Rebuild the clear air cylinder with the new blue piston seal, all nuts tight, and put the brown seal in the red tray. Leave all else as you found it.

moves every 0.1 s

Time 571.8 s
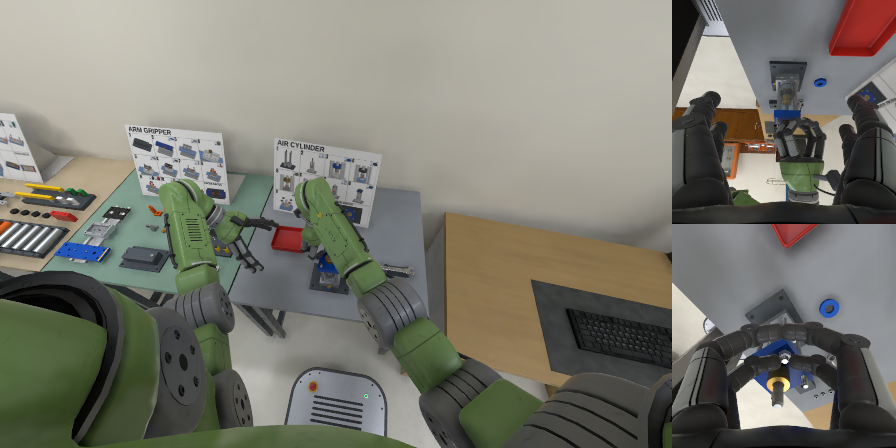C554 R488670350500600500561500580000t518493630i518504629m482512631r482489631e526611282 L447658345564576490515500599127t518574647i518426647m482426647r482574647e440613282

Rt500508495m500484491r500516491
Ri500487491m500483490r500517490
Rt500509494r500517489
Rt500507495i500488492m500484491r500516491
Rt500501498i500497497m500492495r500508495
Rt500494501i500508501m500500499r500499499
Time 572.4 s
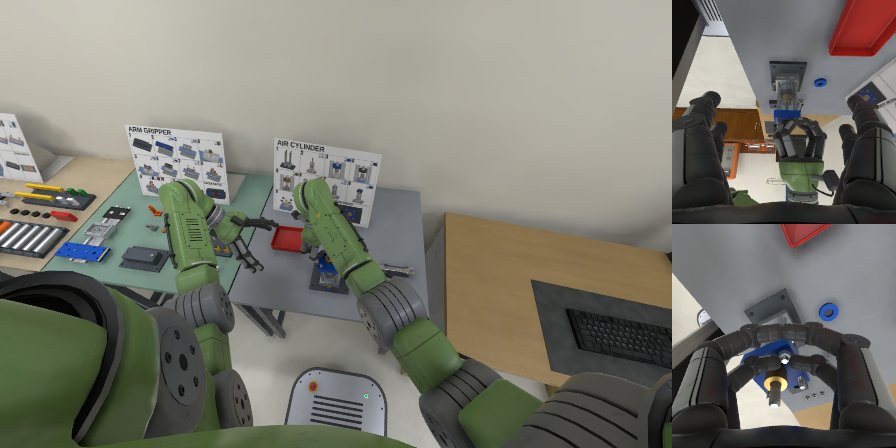C554 R488671350500600500557500582000t518493629i518505629m482512631r482489631e526610282 L447658345564576490515500599127t518574647i518426647m482426647r482574647e440613282

Rt500491502i500511502m500503500r500496500
Rt500493501m500504500r500495500
Ri500506501
Rr500498500
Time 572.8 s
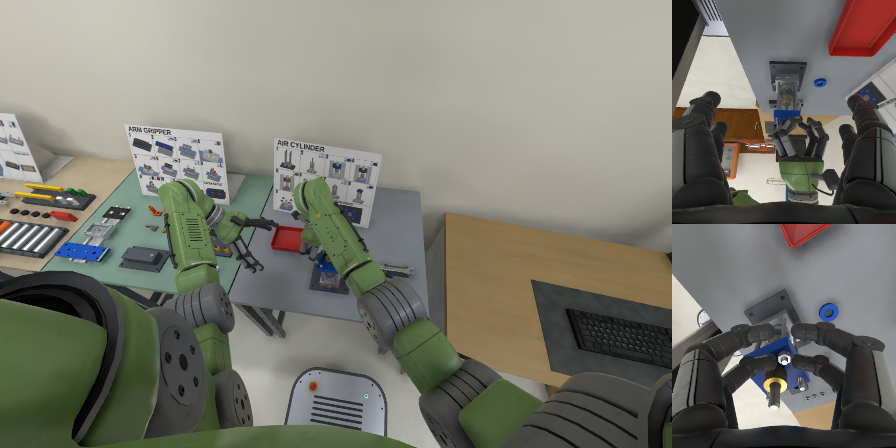C554 R488671350500600500557500582013t518485630i518514631m482515630r482484631e526610282 L447658345564576490515500599127t518574647i518426647m482426647r482574647e440612281

hold
R502498500501510501500
R504498502501528501500
R506499503500543500500m500499500
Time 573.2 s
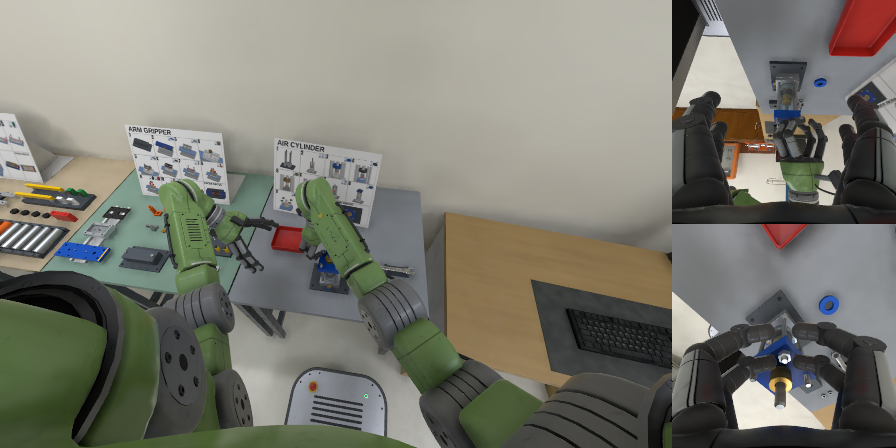C554 R489670350500600501570500571014t518485630i518515631m482516631r482484631e526611282 L447658345564576490515500599127t518574647i518426647m482426647r482574647e440612282

R507499503500548500500
R507499502500549500500
R508500501500549500500
R507499500500538500500
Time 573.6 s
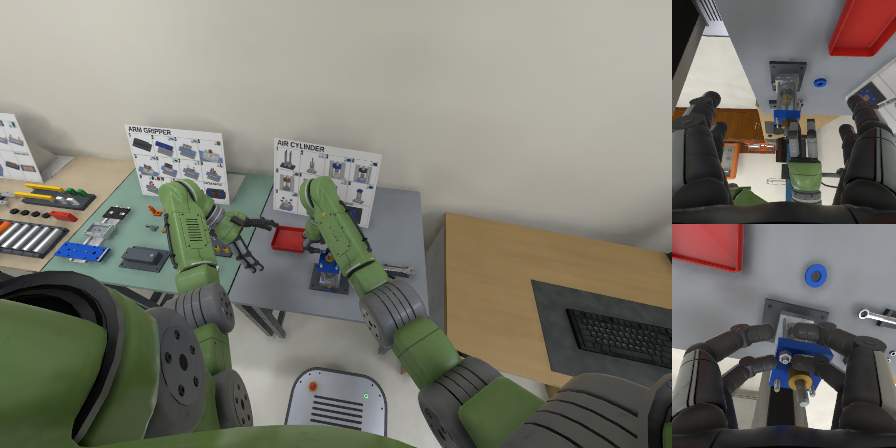C554 R492671352500600500600500501014t518485630i518515631m482515630r482484631e527613283 L447658345564576490515500599127t518574647i518426647m482426647r482574647e440612281

R504499498500519500500
R502499498
hold
R501500499500500500500
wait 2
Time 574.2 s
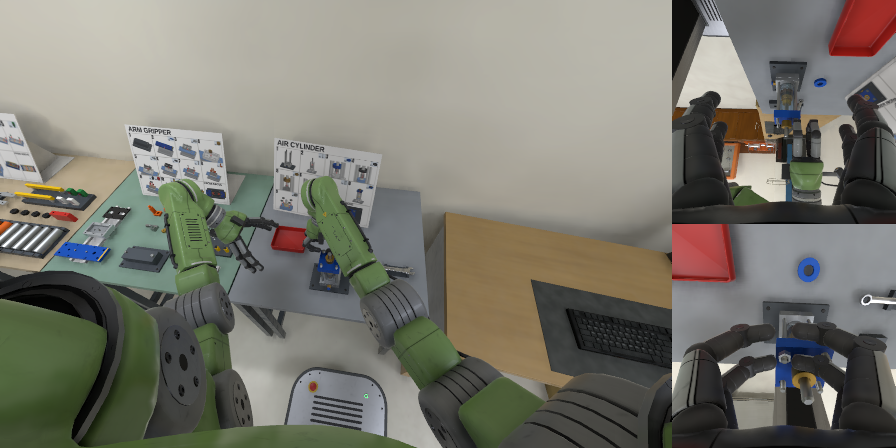C554 R492671352500600500600500492014t518485630i518515631m482515630r482484631e528614283 L447658345564576490515500599127t518574647i518426647m482426647r482574647e440612281

Rt500505500i500495499m500495500r500505500
hold
Ri500495500m500495500r500505500
Rt500503500i500495500m500498500r500505500
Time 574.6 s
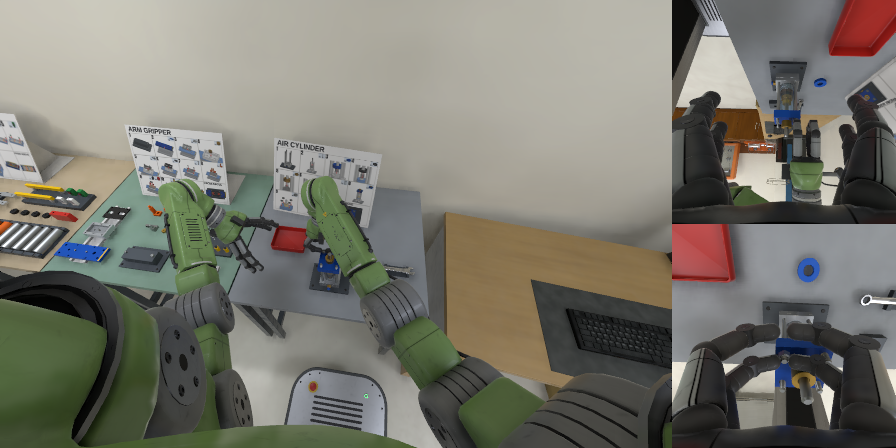C554 R492670352500600500600500492005t518490630i518511630m482512631r482488631e528614283 L447658345564576490515500599127t518574647i518426647m482426647r482574647e440612281

Rt500503501i500495501m500500499r500501500
Rt500503500i500495500m500500499
Rt500504500i500496500r500500499
Rt500500499i500499499m500499499r500502499
R501499498t500504496i500492494m500490495r500510495
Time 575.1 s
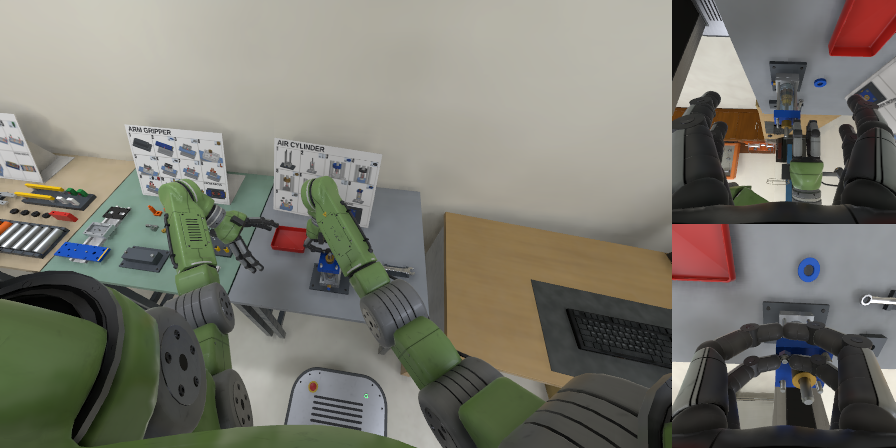C554 R492671352500600500600500492000t518492631i518506631m482512630r482489631e528614283 L447658345564576490515500599127t518574647i518426647m482426647r482574647e440612281

Rt500511491i500481485m500480487r500520487
Rt500518485i500473476m500471477r500529476
Rt500518486i500473476m500469475r500531474
R499499498500490500500
R496499498500471500500
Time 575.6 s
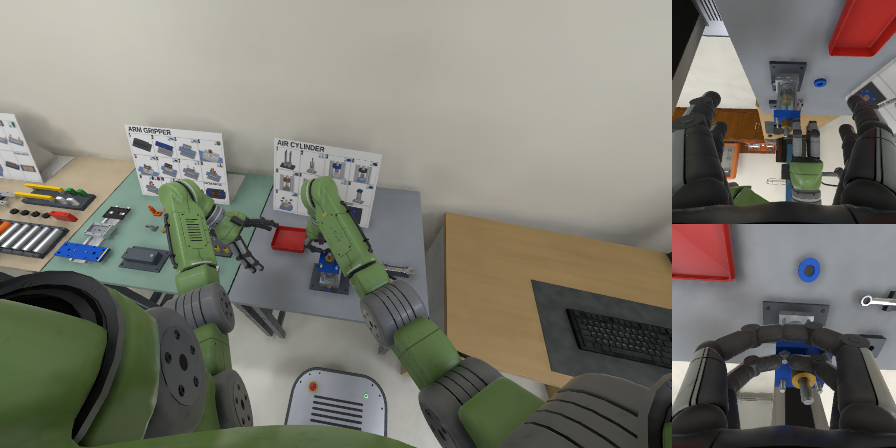C554 R492670352500600500600500497000t518494628i518504629m482512631r482489631e527614283 L447658345564576490515500599127t518574647i518426647m482426647r482574647e440612281

R494499497500457500500m500469474
R494499496500451500500
R494499495500451501500
R495499494500451501500
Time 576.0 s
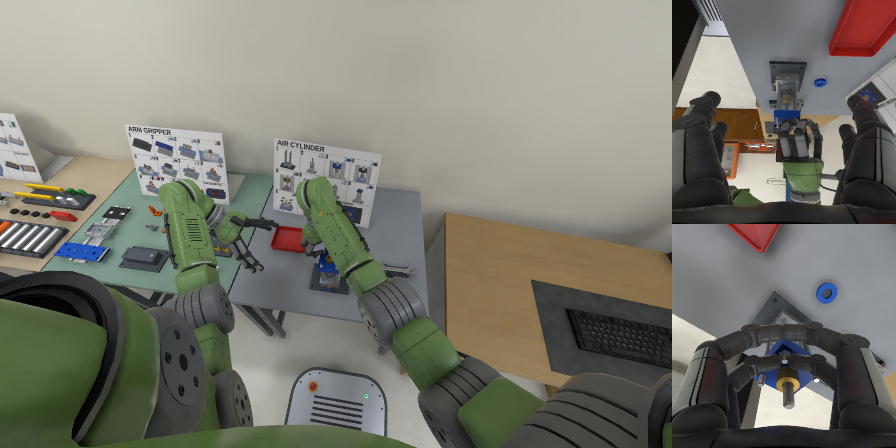C554 R489670351500600500581500558000t518494628i518504629m482512631r482489631e526611283 L447658345564576490515500599127t518574647i518426647m482426647r482574647e440612281

R497499494500462500500
R499499496500481500500
Rr500531473
hold
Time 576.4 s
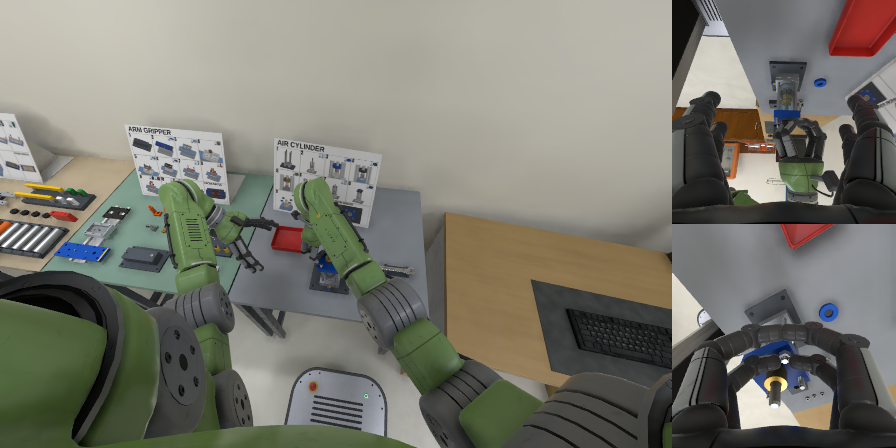C554 R488670350500600500557500582000t518494628i518504629m482512631r482489631e526610282 L447658345564576490515500599127t518574647i518426647m482426647r482574647e440612281

hold
Rt500515488i500476480m500471477r500529477
Rt500506495i500489491m500482488r500517488
Rt500495501i500505500m500497497r500502497
Rt500490502i500512502m500503500r500496500
Rm500504499r500495499
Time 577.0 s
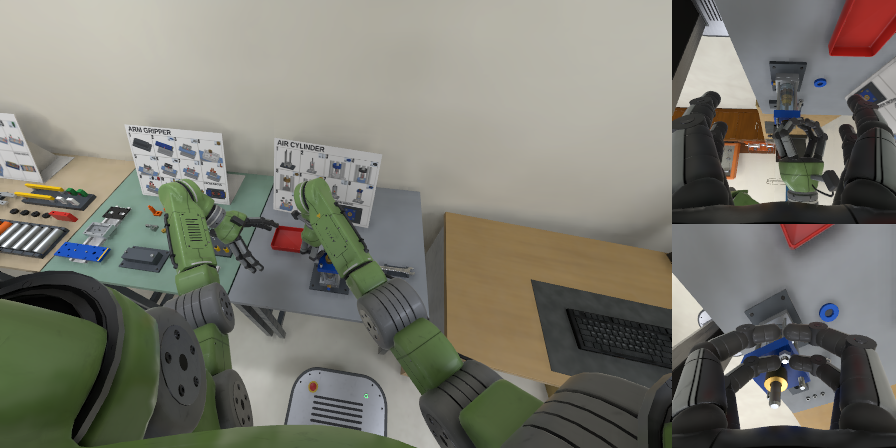C554 R488670350500600500557500582007t518488630i518510629m482513630r482488630e526611282 L447658345564576490515500599127t518574647i518426647m482426647r482574647e440612281

R501499499i500508502m500504500r500495500
Rm500502500
Rr500499500
R502499500501510500500
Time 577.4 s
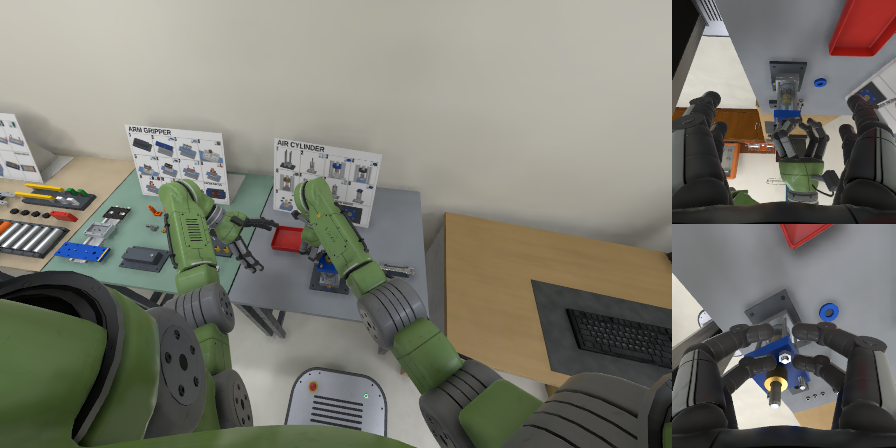C554 R488670350500600500558500581015t518484630i518515631m482516630r482484630e526610282 L447658345564576490515500599127t518574647i518426647m482426647r482574647e440612282

R504499502501528500500
R506499503500543500500
R507499503500548501500
R508499502500549501500
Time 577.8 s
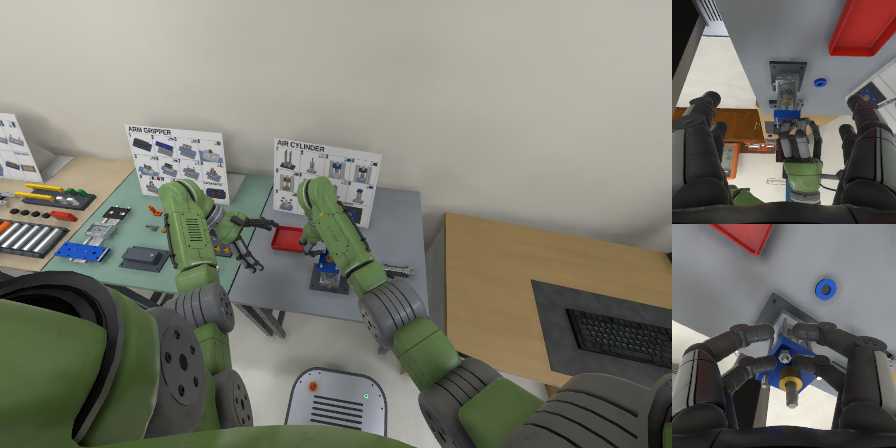C554 R490670351500600501594500535015t518484630i518515631m482516630r482484630e527612283 L447658345564576490515500599127t518574647i518426647m482426647r482574647e440612281

R508500500500549500500
R506499500500538500500
R504499499500519500500
hold
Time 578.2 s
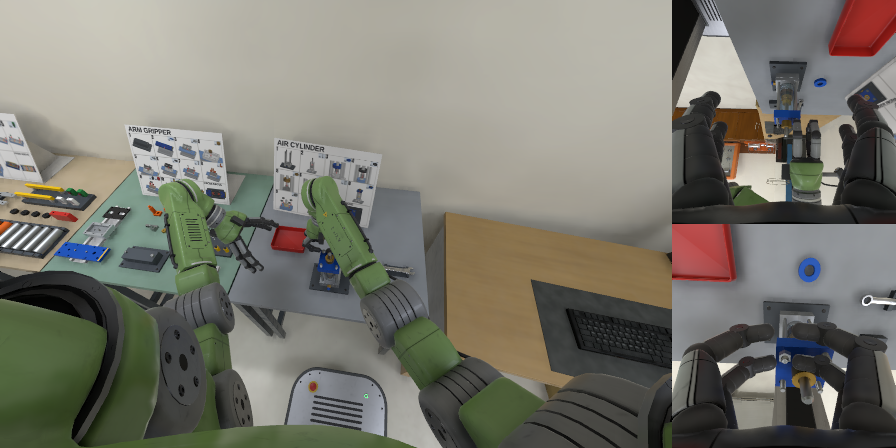C554 R492670352500600500600500492015t518484630i518515631m482516630r482484630e528614283 L447658345564576490515500599127t518574647i518426647m482426647r482574647e440612281

hold
R500500498500500500500
hold
hold
R501499499t500505500i500495500m500495500r500505500
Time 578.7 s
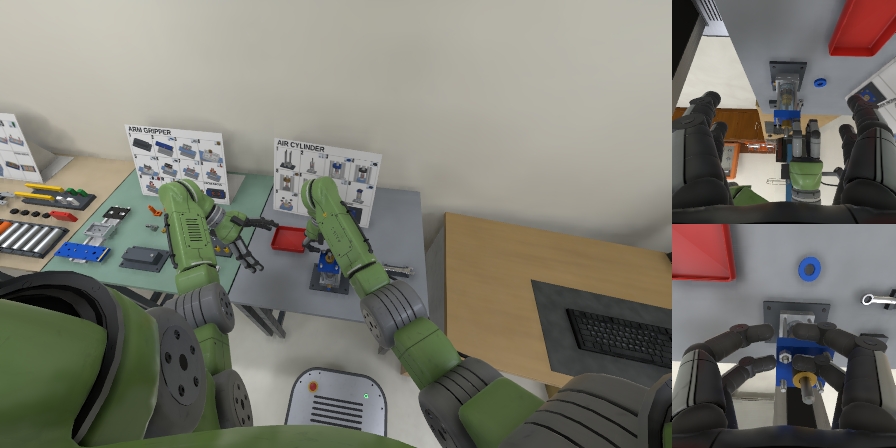C554 R492671352500600500600500492015t518484630i518515631m482516630r482484630e528614283 L447658345564576490515500599127t518574647i518426647m482426647r482574647e440612281

hold
R502499499t500505500i500495500
Rt500504500i500495500r500505500
Rt500503500i500495500m500501500r500505500
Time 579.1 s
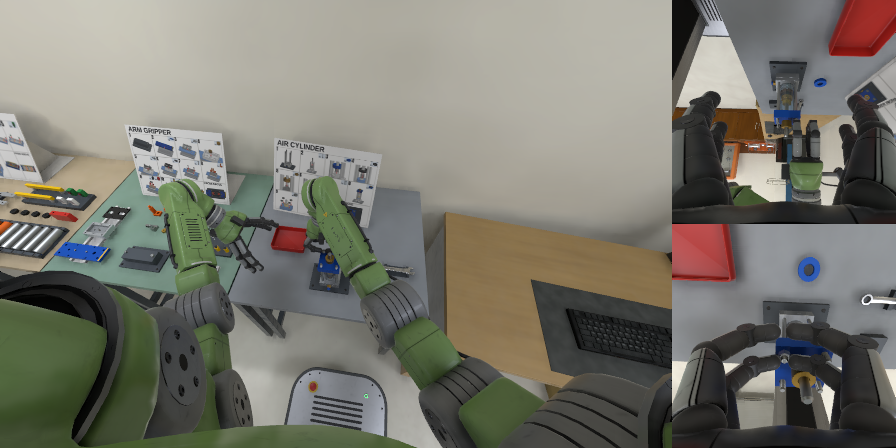C554 R492670352500600500600500492003t518491631i518509631m482512631r482488631e528614283 L447658345564576490515500599127t518574647i518426647m482426647r482574647e440612281

Rt500503500i500495500m500501500r500499500
Rt500504500i500496500r500499500
Rt500504500i500497500
Rt500501498i500496497m500496498r500505498
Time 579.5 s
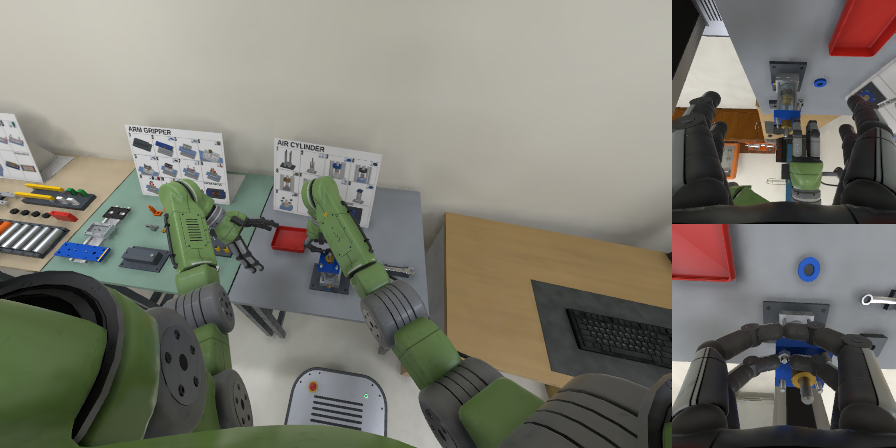C554 R492670352500600500600500492000t518494631i518506632m482513631r482488631e528614283 L447658345564576490515500599127t518574647i518426647m482426647r482574647e440612281

Rt500502497i500494496m500494497r500507497
Ri500493496m500494498r500508497
Rt500503498m500493497r500509496
R499500498500490500500t500504498i500493496m500492496
R497500498500471500500i500493496m500491496r500510495
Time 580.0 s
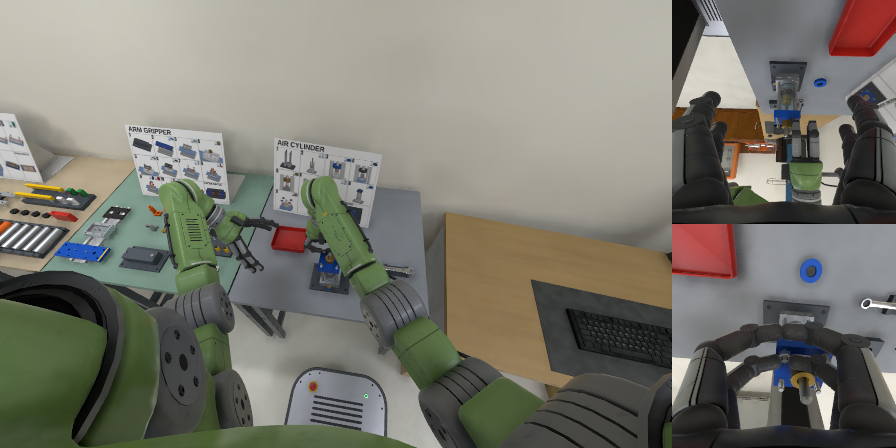C554 R492670352500600500600500497000t518493630i518505630m482512631r482489631e528614283 L447658345564576490515500599127t518574647i518426647m482426647r482574647e440612281

R495500497500457500500t500505497i500492495m500490495r500511494
R494499496501452500500i500491495r500512494
R495499495501451500500t500506496i500491494m500489494r500512493
R495499494500451500500i500490493m500488493r500513492
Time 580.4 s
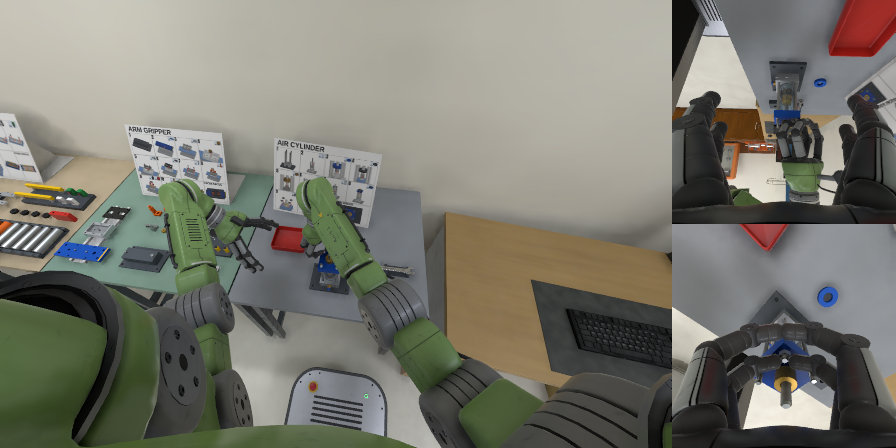C554 R489670351500600501576500565000t518493630i518504630m482512631r482489631e527612282 L448658345564576490515500599127t518574647i518426647m482426647r482574647e440612281

R497499494500461500500t500507496i500489493m500487493r500514492
R499499496500480500500m500486492r500515491
Rt500508495i500488492
Ri500487491m500485491r500516490
Rt500509494i500486490m500484490r500517489
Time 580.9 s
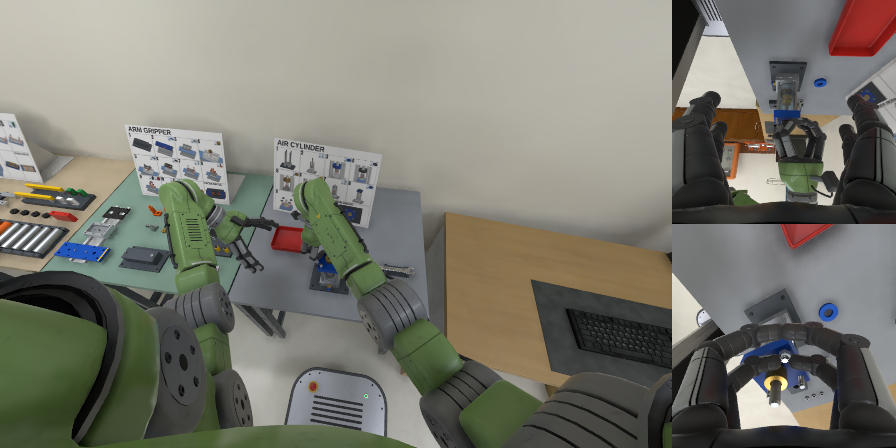C554 R488670350500600500557499582000t518493630i518504630m482512631r482489631e526611282 L447658345564576490515500599127t518574647i518426647m482426647r482574647e440612281

Rt500507495i500488492m500485491r500515490
Rt500501498i500497496m500492495r500508495
Rt500494500i500507500m500500499r500499498
Rt500491501i500511501m500503500r500496499
Rm500504500r500495500
R501499499t500496501
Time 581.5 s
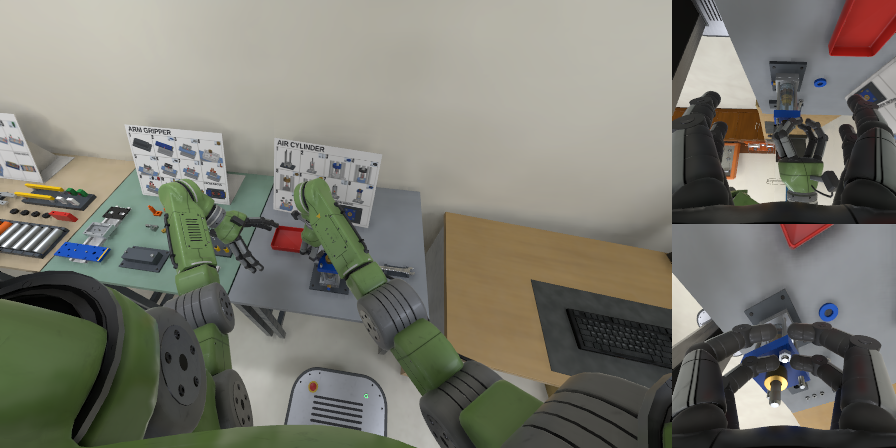C554 R488670350500600500557500582011t518485630i518513630m482514631r482486630e526611282 L447658345564576490515500599127t518574647i518426647m482426647r482574647e440612281

Rm500501500r500498500
hold
R502499500500510500500
R504499502500529501500
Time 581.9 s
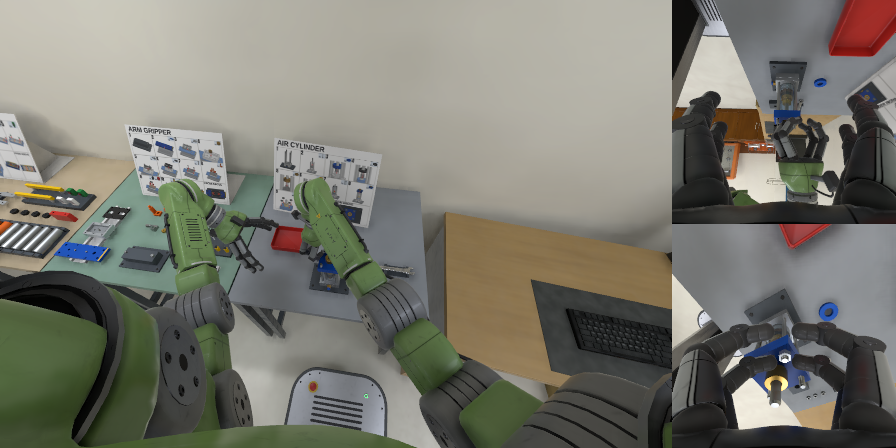C554 R488670350500600500561500579015t518484631i518515631m482516631r482484630e526611282 L447658345564576490515500599127t518574647i518426647m482426647r482574647e440612282

R506499503500543501500
R507499503500548500500
R508499502500548500500
R509499501500549500500
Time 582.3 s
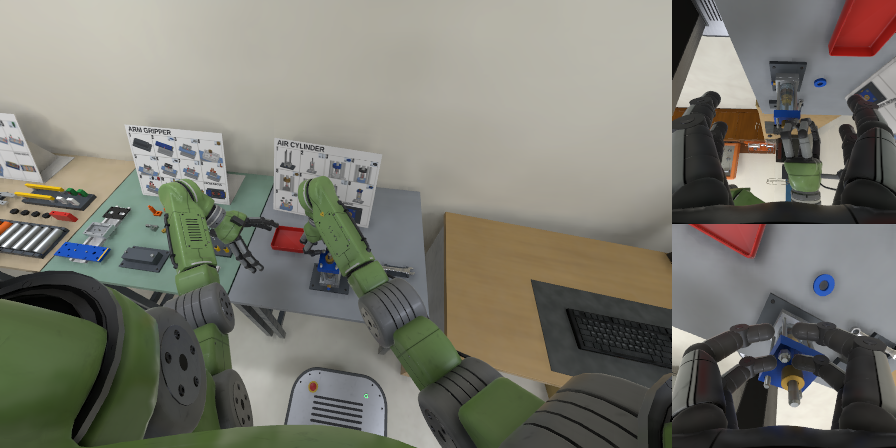C554 R491670351500600500596500527015t518484631i518515631m482516631r482484630e527613283 L447658345564576490515500599127t518574647i518426647m482426647r482574647e440612281

R507500500500539500500
R504499499501520500500
hold
R501499498500500500500
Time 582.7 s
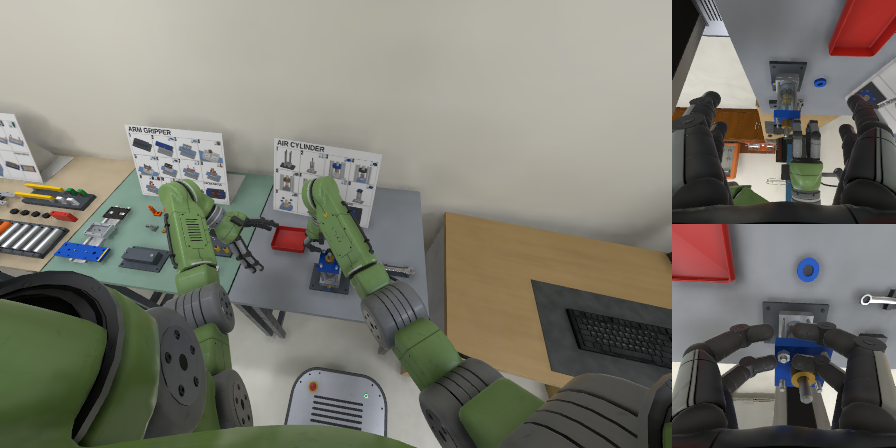C554 R493670352500600501600500491015t518484631i518515631m482516631r482484630e528615282 L447658345564576490515500599127t518574647i518426647m482426647r482574647e440612281

hold
R500500499t500506500i500495500m500495500r500505500
hold
Rt500505500i500495500m500495500
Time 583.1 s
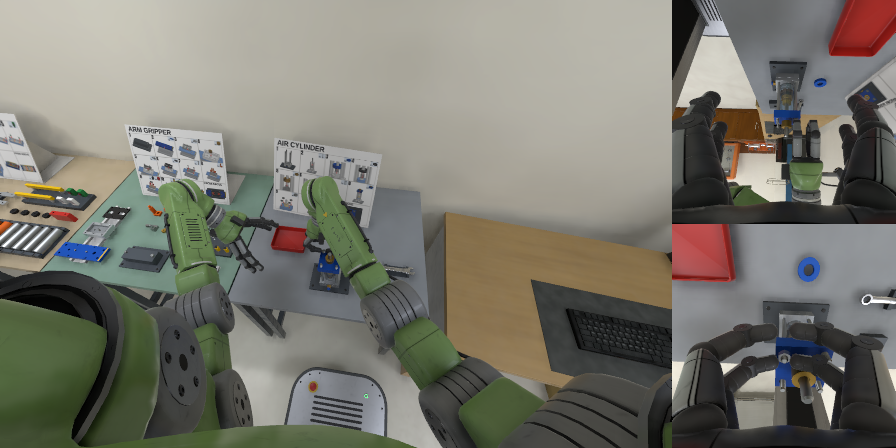C554 R492670352500600500600500492008t518488631i518512631m482512631r482487630e528614283 L447658345564576490515500599127t518574647i518426647m482426647r482574647e440612281

Rt500504500i500495500m500495500r500505500
Rt500503500i500495500m500500499r500501500
Rt500503500i500495500m500500499r500500499
Rt500504500i500496500r500500499
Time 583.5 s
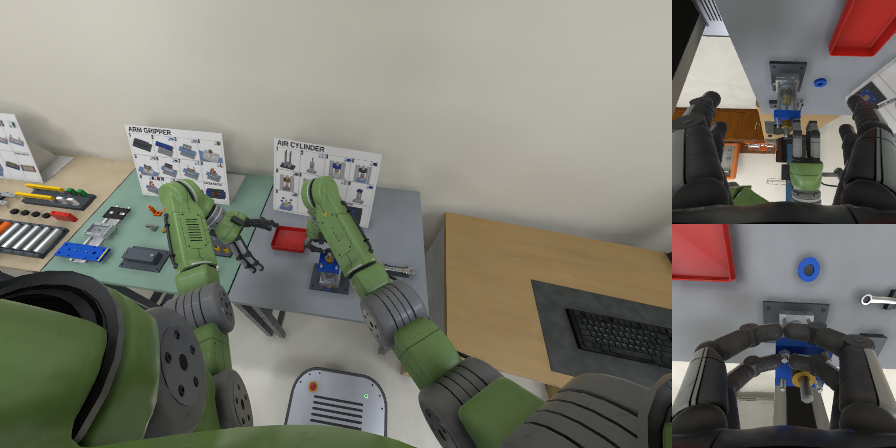C554 R492670352500600500600500492000t518492631i518507631m482512631r482488631e528614283 L447658345564576490515500599127t518574647i518426647m482426647r482574647e440612282

Rt500501498i500496497m500495497r500505497
Rt500507493i500487490m500485491r500515491
Rt500514487i500477480m500475482r500525482
Rt500518485i500473475m500469474r500531474
hold
R499499499500489500500i500474477
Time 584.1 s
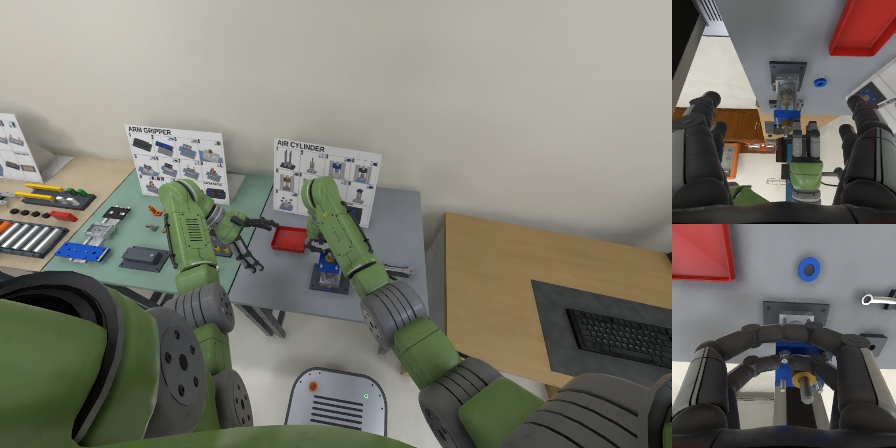C554 R492670352500600500600500492000t518495628i518504629m482512631r482488630e528615283 L447658345564576490515500599127t518574647i518426647m482426647r482574647e440612281

R496499499500471500500
R494499498500457500500
R494499496500452500500m500468474
R495499495500452500500
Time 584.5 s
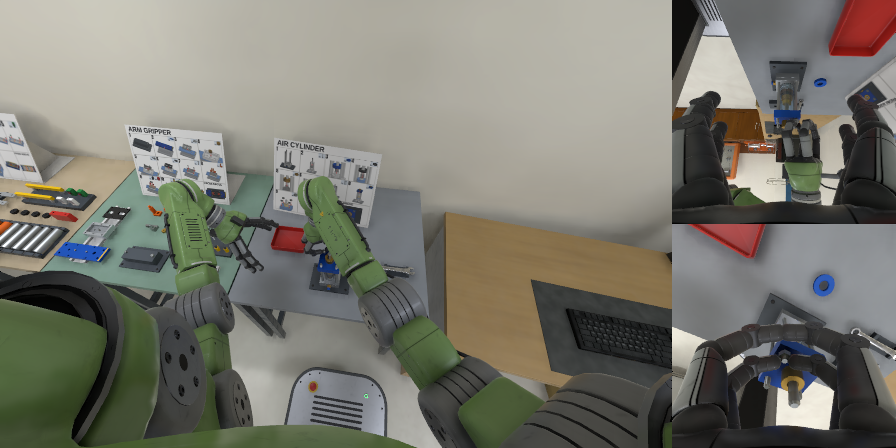C554 R490670351500600500590500543000t518495628i518504629m482512631r482488631e526612283 L447658345564576490515500599127t518574647i518426647m482426647r482574647e440612282

R495499494500452500500
R497499494500462500500
R499499496500480501500
hold
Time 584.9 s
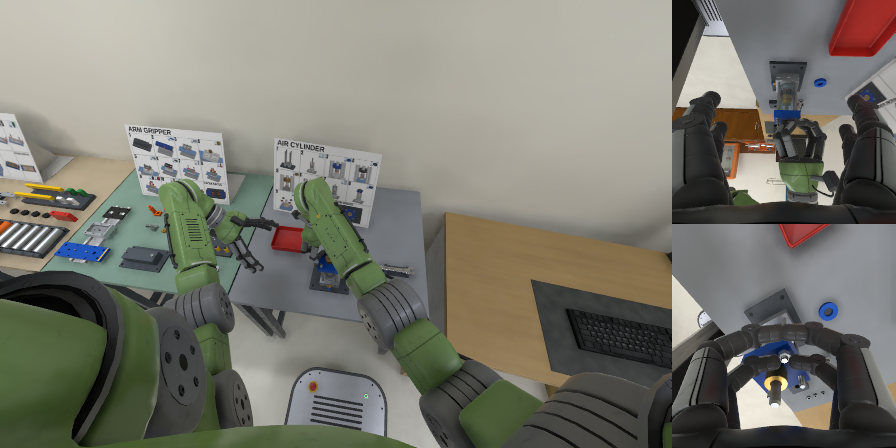C554 R488670350500600500557500582000t518495628i518504629m482512631r482488631e526611282 L447658345564576490515500599127t518574647i518426647m482426647r482574647e440612281

hold
Rt500517487m500469474r500531474
Rt500511491i500481485m500475481r500525481
Rt500500498i500497496m500490493r500510493
Rt500491502i500510502m500502499r500498499
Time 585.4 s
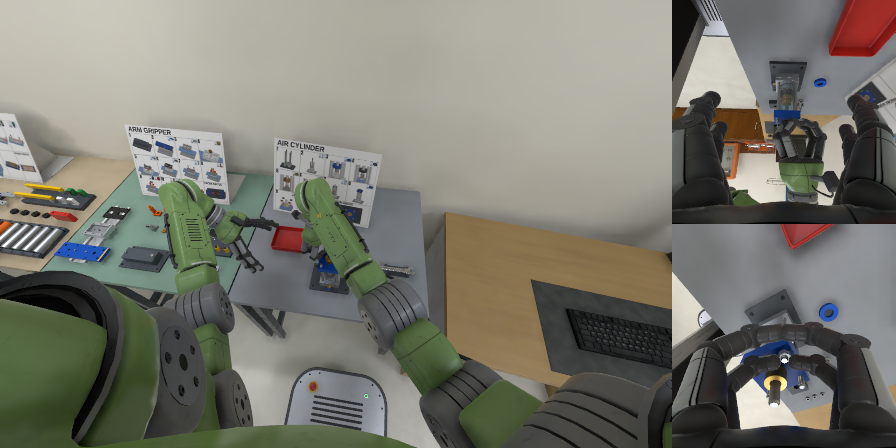C554 R488670350500600500557500582000t518493628i518504628m482512631r482489631e526611282 L447658345564576490515500599127t518574647i518426647m482426647r482574647e440612281

Rt500491502i500511502m500504499r500496499
Rm500505500r500495500
Rt500497501i500505501m500503500
Rr500499501
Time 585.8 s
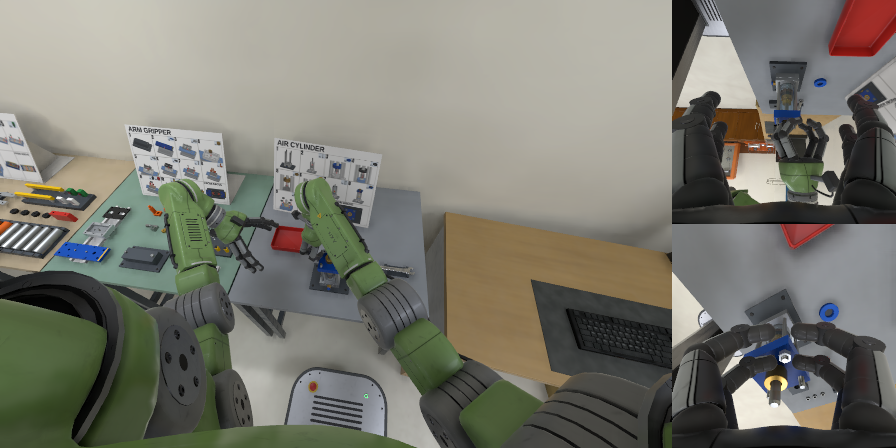C554 R488670350499600500557500582013t518485630i518514630m482516630r482484630e526611282 L447658345564576490515500599127t518574647i518426647m482426647r482574647e440612281

R501499499500503500500
R503499501500519500500
R505499503500537500500
R506499504500547500500
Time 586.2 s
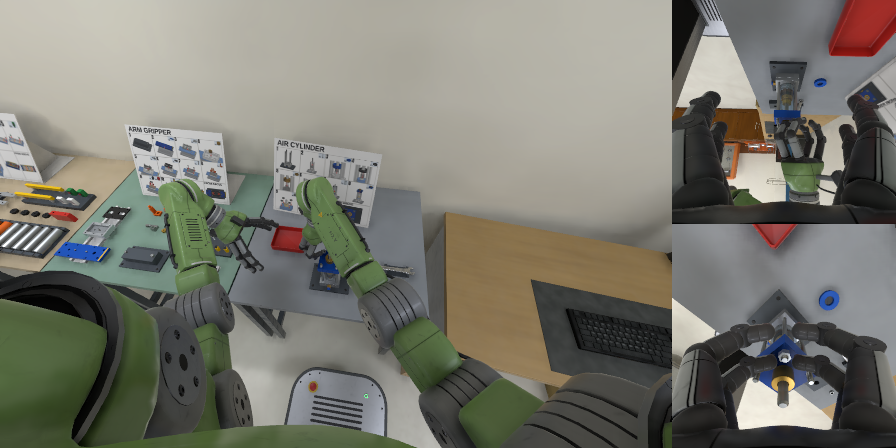C554 R489670350500600500576500565014t518485630i518515630m482516630r482484631e526612283 L447658345564576490515500599127t518574647i518426647m482426647r482574647e440612282

R507499503500548500500
R508499501501548500500
R509500499501545500500
R506500499500529500500
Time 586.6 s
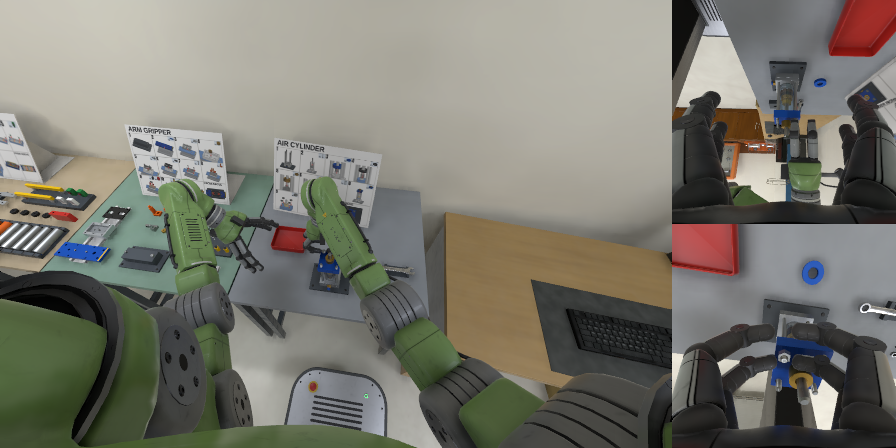C554 R492670351500600501600500502014t518485630i518515630m482516630r482485631e528614282 L447658345564576490515500599127t518574647i518426647m482426647r482574647e440612281

R503499499500512500500
hold
hold
Rt500503500i500497500m500498500r500503499
R500499499t500505500i500495500m500496500r500505499
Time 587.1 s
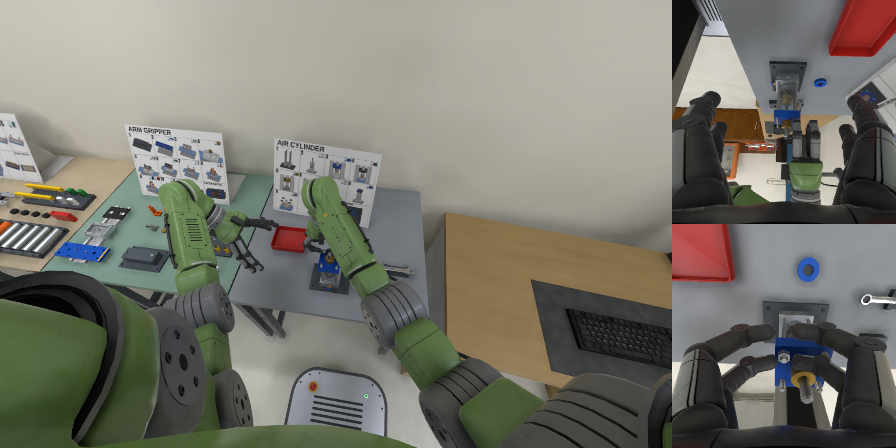C554 R493670352500600501600500491014t518485630i518515630m482516630r482485631e528615283 L447658345564576490515500599127t518574647i518426647m482426647r482574647e440612281

Rt500505500r500505499
Rt500504500i500495500m500496500r500505500
Rt500503500i500495500m500496500r500504500
Rt500503500i500495500m500500501r500499500
